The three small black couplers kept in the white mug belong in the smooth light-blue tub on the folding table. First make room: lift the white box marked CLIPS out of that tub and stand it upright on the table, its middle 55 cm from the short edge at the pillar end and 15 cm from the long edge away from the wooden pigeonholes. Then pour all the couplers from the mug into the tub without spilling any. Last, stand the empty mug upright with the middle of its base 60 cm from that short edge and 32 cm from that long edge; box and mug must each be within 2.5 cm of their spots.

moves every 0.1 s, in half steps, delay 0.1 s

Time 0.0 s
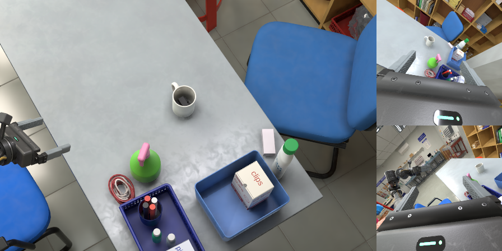C568 R488867303473507596588543522110e556878201 L435874396570550550567475430110e328858369

hold
R500506500 L500506500
R500520500e500520500 L500520500e500520500
R500538500e500538500 L500536500e500538500
R500552500e500552500 L500550500e500552500
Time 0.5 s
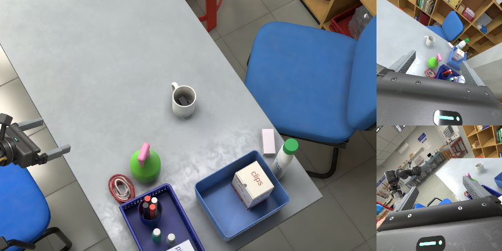C568 R488870303473507596588543522110e556879201 L435877396570550550567475430110e328859369

R500550500e500552500 L500552500e500552500
R500546500e500546500 L500548500e499548498
R500530500e499532498 L500532500e499532498
hold
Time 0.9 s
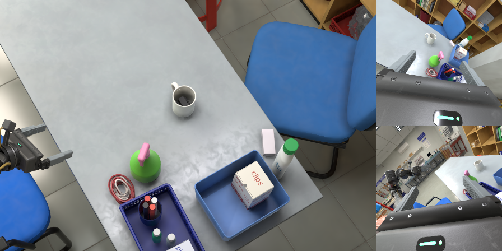C568 R488879303473507596588543522110e556889201 L435886396570550550567475430110e328868369

hold
hold
hold
hold
L510506507496500497500
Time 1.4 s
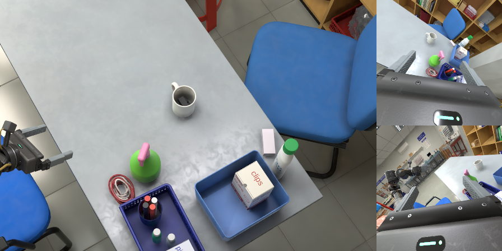C568 R488880303473507596588543522110e556891201 L435887396570550550567475430110e328870369

L521514517492502493500
L541526531485502487500
L556538544479504483500
L573550552475504479500
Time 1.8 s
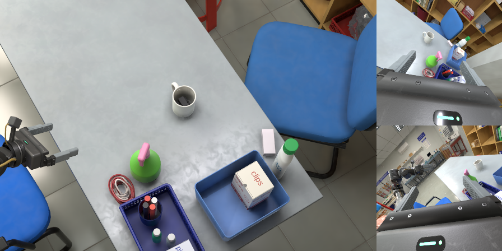C568 R488880303473507596588543522110e556891201 L440890400574549546565467431110e331874373

L585556553472504478500
L594560549473504480500
L596562545474502483500e593608576
L598562534479504488500e620632576
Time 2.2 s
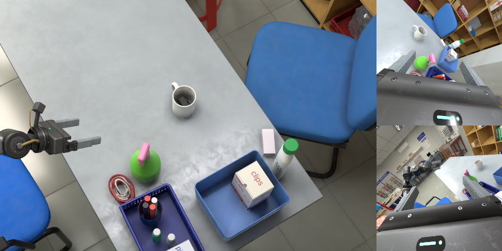C568 R488880303473507596588543521110e556891201 L455900410581546536558447437110e342890387

L601562523483504492500e630630565
L605562513487504495500e628602546
L607560503488504499500e609564531
L609558493492504502500
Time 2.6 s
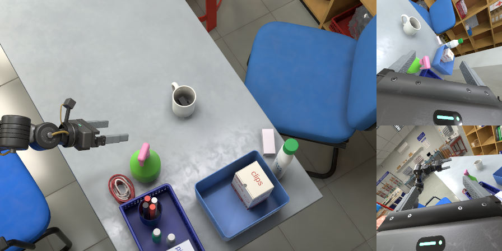C568 R488880304473507596588543521110e556890201 L474912415584546528553438443110e364912399

L609554488493506503500
L611554481496506506500e609532511
L611552477499506507500e606520505
L610546471504506509500
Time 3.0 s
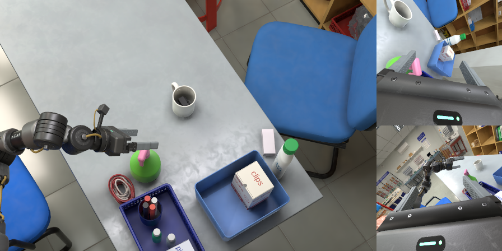C568 R488880303473507596588543521110e556891201 L495923412584550522553437443110e385921403

L608544463505506511500
L607542459508508512500
L607542454512508512500
L604544453518508514500
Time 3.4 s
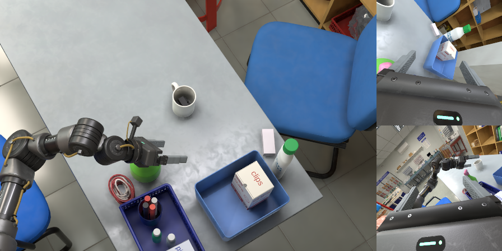C568 R488880303473507596588543521110e556891201 L515932406581555520554443439110e406924402

L602542450522506514500
L600544449527508516500
L598544450531508514500
L592542455537508513500
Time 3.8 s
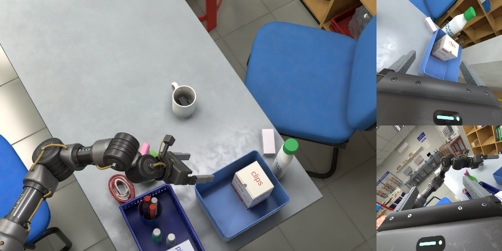C568 R488880303473507596588543521110e556891201 L535940397577560524556458428110e427926396

L584542458539506513500
L574538465540506510500
L567534469539504508500
L555528476534504506500
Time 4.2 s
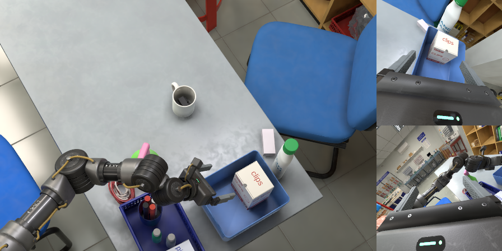C568 R488880303473507596588543521110e556891201 L550948389573559535554481418110e443927388

L546522481529504506500
L533516487521504503500
L523512492514502502500
L512506497507500501500
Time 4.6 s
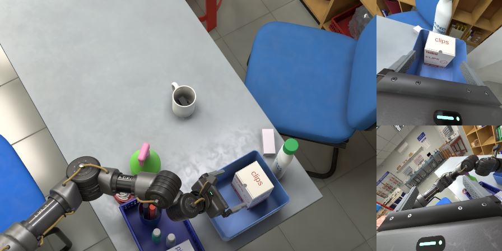C568 R488880303473507596588543522110e556891201 L559952385572554543553498415110e450927383

hold
L500498500502500499500
hold
hold
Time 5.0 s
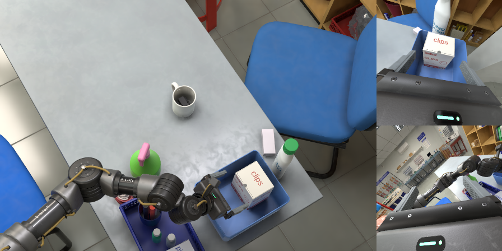C568 R488880303473507596588543522110e556891201 L560953385572554545553500415110e452926382

hold
L509506505
L519512511
L533520520
L543526526
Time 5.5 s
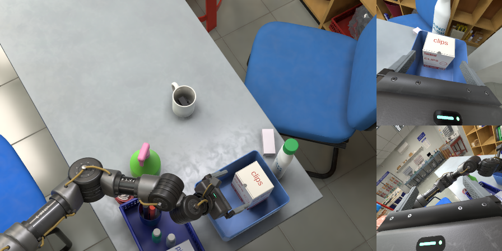C568 R488880303473507596588543522110e556891201 L561954386572553545553500415110e452926382

L550530532
L551534534
L550534532
L547534529
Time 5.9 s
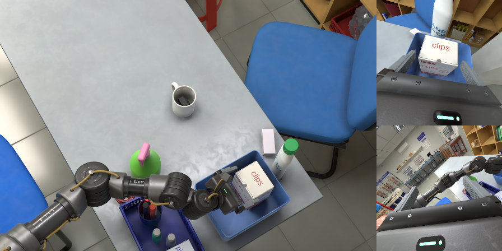C568 R488880303473507596588543521110e556891201 L570959392572554545553500415110e457925378

L543530526
L539528522
L530520517
L521514512
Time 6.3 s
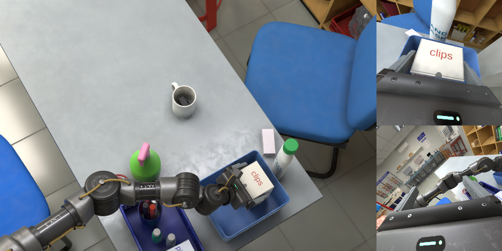C568 R488880303473507596588543521110e556891201 L578965397572554545553500415110e464925371

L511508508
hold
hold
L499500498500502500460
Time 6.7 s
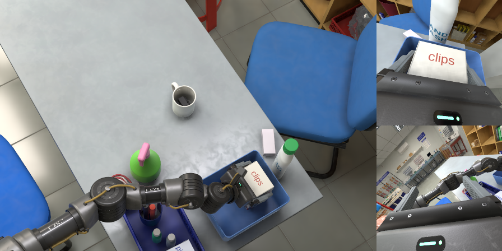C568 R488880303473507596588543522110e556891201 L581968399572553545553500415110e467925368

L500500500500500500460
L500500500500500500460
L500498500500500500460
L500498500500500500490
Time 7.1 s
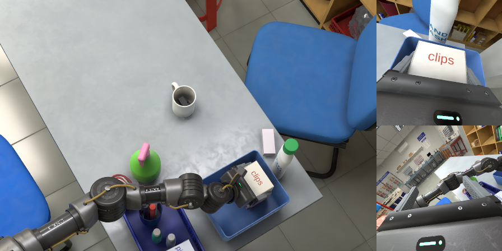C568 R488880303473507596588543522110e556891201 L581968399572553545553500415097e467925368

L500484500500500500490
L500466500499500498490
R499500498 L500436500
L497412499
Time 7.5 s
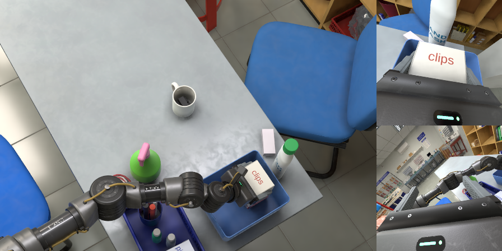C568 R488880303473507596588543522110e556891201 L581964399572553544552500415098e467924368

L499394498
L497388499
L494400501
L486416504
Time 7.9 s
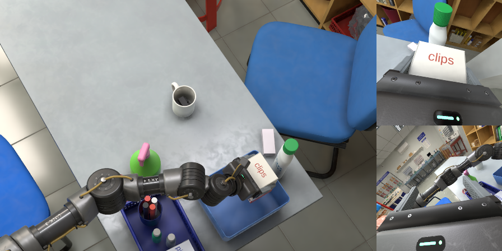C568 R488880303473507596588543522110e556891201 L581946399572553544552500415098e466915371

L481442507
L480460509
L486482504
hold
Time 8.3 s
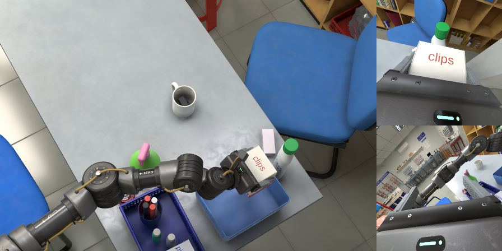C568 R488880303473507596588543522110e556891201 L578936400572553544552500415098e465909373

hold
hold
L486496509
L470496521
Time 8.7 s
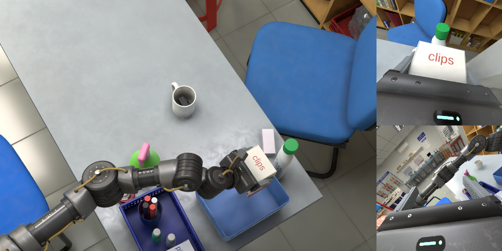C568 R488880303473507596588543522110e556891201 L578935400572553544552500415098e464909374

L447496538
L432496547500498500500
L414494562
L402494570
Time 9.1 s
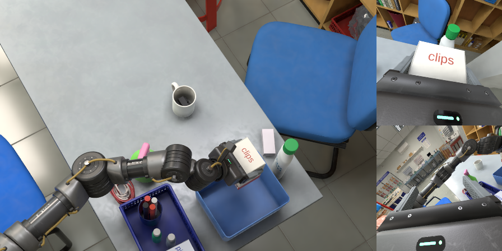C568 R488880303473507596588543522110e556891201 L568935407572553545553500415098e457910381

L395494573500498500500
L393496572
L392498571501496502500
L393500568
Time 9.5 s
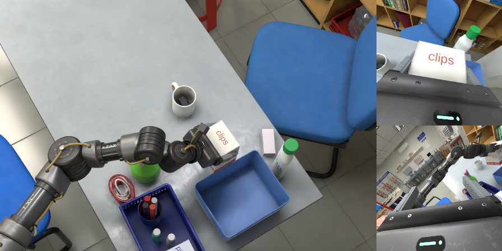C568 R488880303473507596588543522110e556891201 L549934420572553546554500416098e440912393

L389502565500496500500
L386504562
L384506559
L384508554500498500500
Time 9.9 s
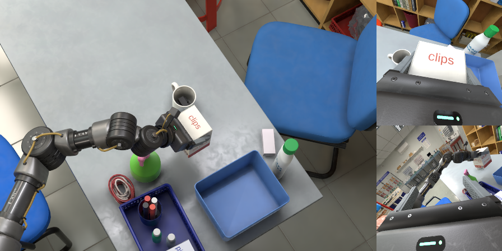C568 R488880303473507596588543522110e556891201 L528934432570553547556500417098e421913400

L382514551
L382518544500496500500
L381522538
L380524532500496500500
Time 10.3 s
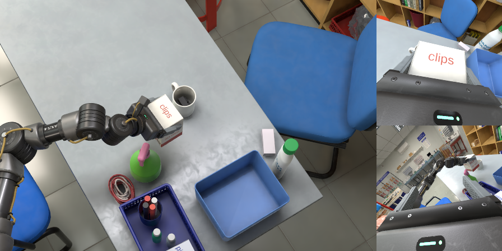C568 R488880303473507596588543522110e556891201 L506937441570553549557500418098e400915404

L379530524
L380534517500496500500
L378540509
L381546501498496501500
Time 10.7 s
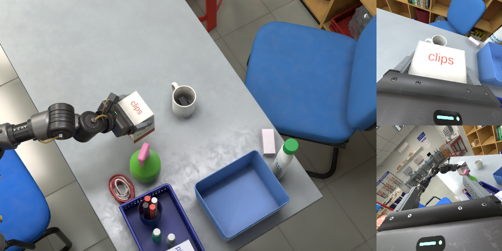C568 R488880303473507596588543522110e556891201 L484943446569553550559500419098e377914403

L388556493
L401566491
L425572491501498502500
L451574494
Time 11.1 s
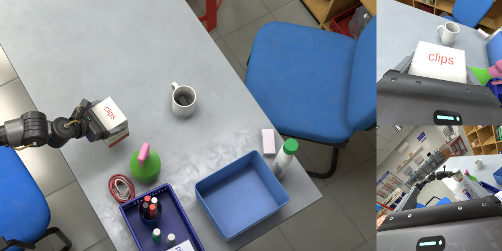C568 R488880303473507596588543522110e556891201 L464954445568553551560500420098e357909397

L476564496
L488552499
L495536498
L496528497
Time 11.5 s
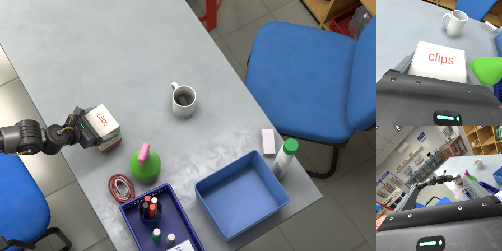C568 R488880303473507596588543521110e556891201 L459966444567553552561500421098e353909395

L499514498
hold
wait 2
L500506500499500498514
hold
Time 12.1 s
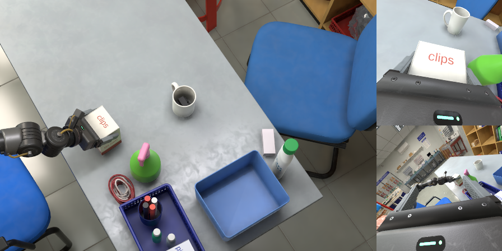C568 R488880303473507596588543522110e556891201 L459968444567553552561501421098e353910395

hold
hold
L500492500
L499476498
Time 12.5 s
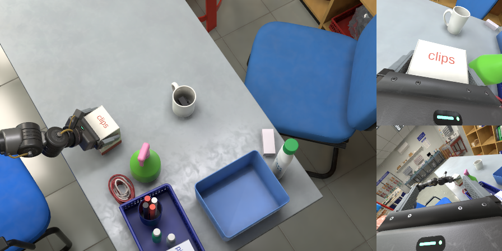C568 R488880303473507596588543522110e556891201 L459969444567553552561500421110e353910395

L499456498
L498436496
L506416499498498501500
L518404505499494503500
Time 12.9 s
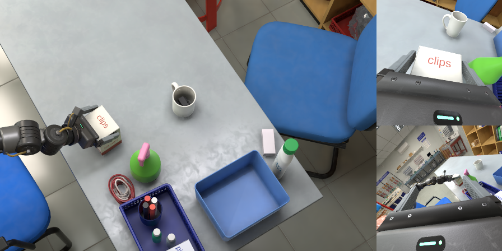C568 R488880303473507596588543522110e556891201 L459962444567553552561500421110e352908395

L544414515497490504500
L575446529495484504500
L599478537494478505500e633546544
L610496541492474506500
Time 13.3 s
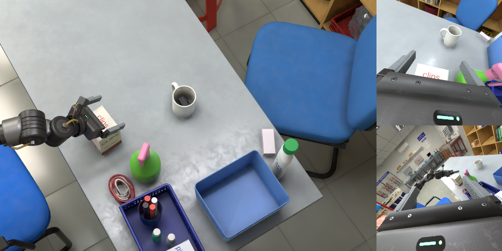C568 R488880303473507596588543522110e556891201 L465947446563555555565500424110e360910398

L611500539493474508500
L610506537494474507500
L609512535494476507500
L608524538494478507500
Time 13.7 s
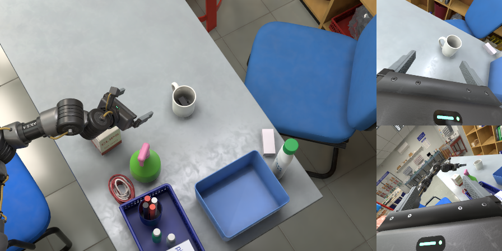C568 R488880303473507596588543521110e556891201 L486947454552560561577499436110e389916404

L604530538495480504500
L598538534497482504500
L583538527497484504500
L570538522497488504500
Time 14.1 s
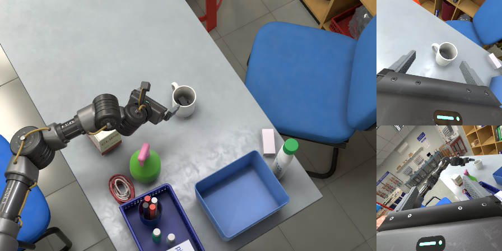C568 R488880303473507596588543521110e556891201 L505952461542564564584499446110e415918401

L553530519499490503500
L537524513
L522514510
L509508505502498499500
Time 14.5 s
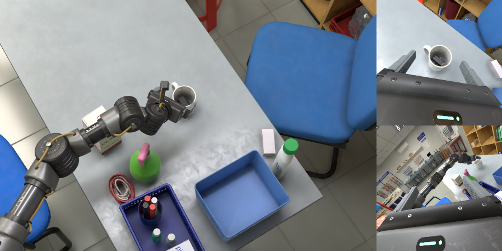C568 R488880303473507596588543521110e556891201 L516958464536566566588500452110e431917396

hold
L500502500
hold
hold
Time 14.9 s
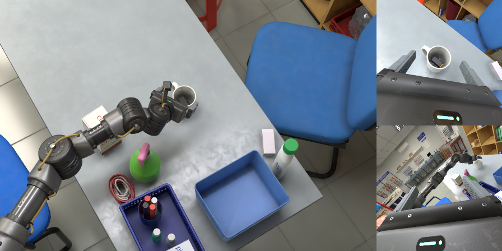C568 R488880303473507596588543522110e556891201 L517959465536565566588500452110e432918396

hold
L504514505
L509530509500502500500
L514552516
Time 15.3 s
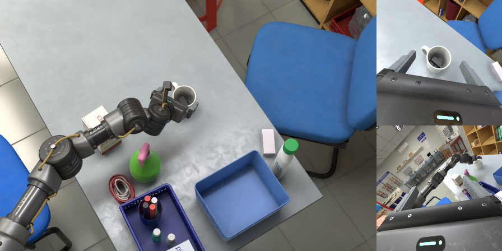C568 R488880303473507596588543522110e556891201 L518960466536565567588500452110e433918396

L516564521500502500500
L515566524500502500500
L515560522
L511546519
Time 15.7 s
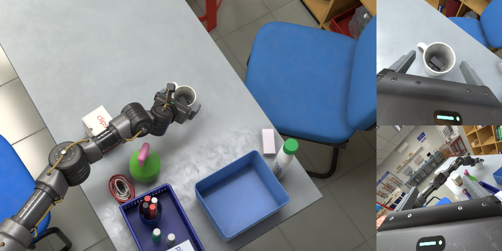C568 R488880303473507596588543521110e556891201 L520971469537566566587500451110e438921392

L508534512
L503518507
hold
hold
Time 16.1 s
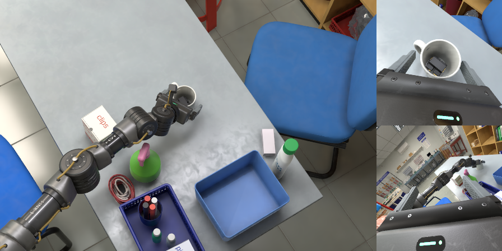C568 R488880303473507596588543522110e556891201 L522977472537566566587500451110e446923387

L500498500500500500460
L500500500500500500460
L502500499500500500460
L500500500500500500460
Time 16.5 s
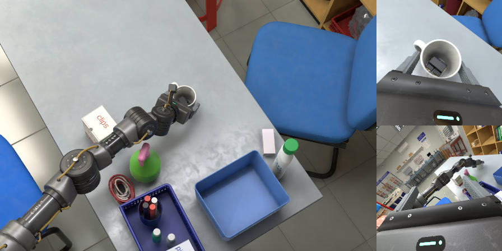C568 R488880303473507596588543522110e556891201 L522977472537565566587500451084e446923387

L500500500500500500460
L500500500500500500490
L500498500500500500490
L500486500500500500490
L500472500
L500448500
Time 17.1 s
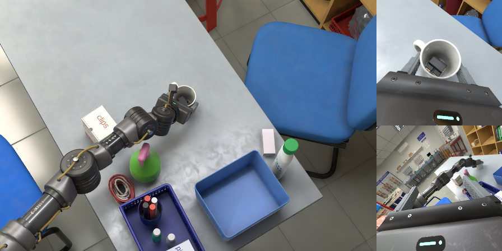C568 R488880303473507596588543521110e556891201 L522977472537566566587500451079e446922387

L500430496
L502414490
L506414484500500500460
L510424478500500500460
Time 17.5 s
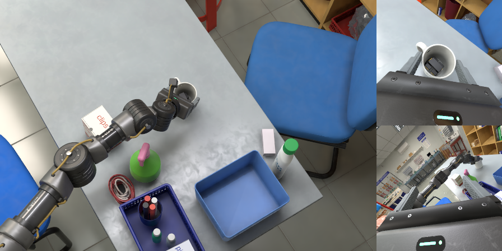C568 R488880303473507596588543522110e556891201 L522964471537565566587500451082e443917390

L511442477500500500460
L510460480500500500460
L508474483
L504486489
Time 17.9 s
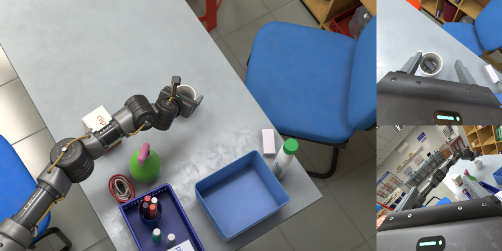C568 R488880303473507596588543522110e556891201 L524954467537565566587500451082e441912392

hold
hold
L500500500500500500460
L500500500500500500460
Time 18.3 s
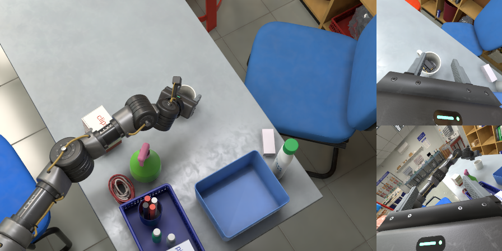C568 R488880303473507596588543522110e556891201 L524952466537565566587500451056e441911392

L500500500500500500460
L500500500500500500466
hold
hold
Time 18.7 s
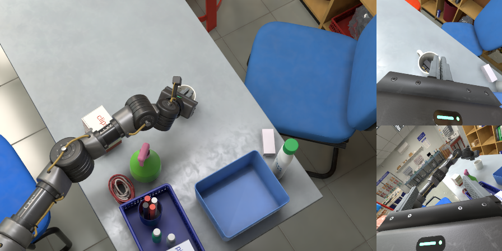C568 R488880303473507596588543522110e556891201 L524952466537565566587500451000e441911392

hold
L496506500500502500540
L490512498500504500540
L484516499500506500540
L482516500500508500540
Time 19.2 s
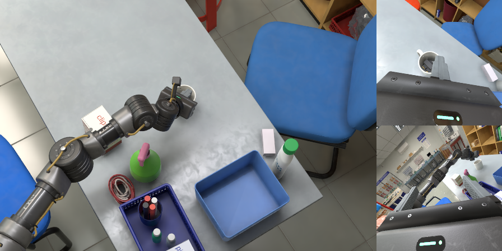C568 R488880303473507596588543522110e556891201 L524953466538565566587500450003e440912392

L482518500502508499540
L482518500502508499540
L483518501502506499540
L483518501500506500540
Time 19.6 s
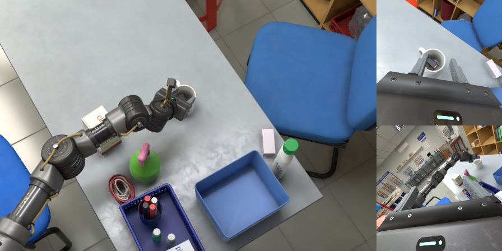C568 R488880303473507596588543522110e556891201 L521957466541565564584500446061e434915395

L485516501500506500535
L487514500500506500500
L491510500
hold
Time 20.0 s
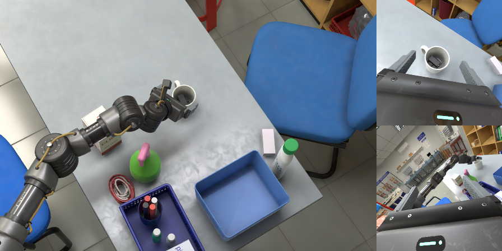C568 R488880303473507596588543522110e556891201 L518960466544564563582500443110e429918397

hold
hold
L502512504
L507528510
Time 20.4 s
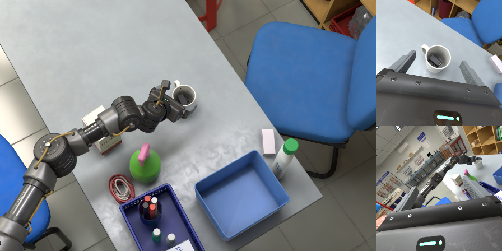C568 R488880303473507596588543522110e556891201 L517960466544564563582500442110e428918397

L511550519
L515564524
L516568525
L515562522
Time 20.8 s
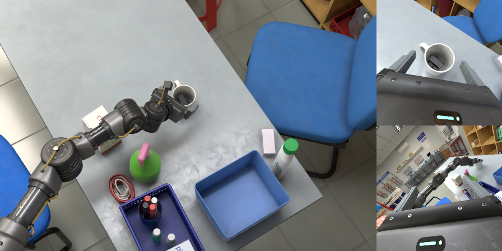C568 R488880303473507596588543521110e556891201 L519970470544565562582500442110e433921395

L513546518
L510532511
L505516506
hold
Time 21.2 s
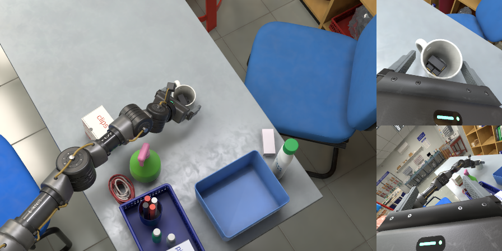C568 R488880303473507596588543521110e556891201 L522978473544565562582500442110e443923389

hold
L500500500500500500460
L500500500500500500460
L500498500500500500460
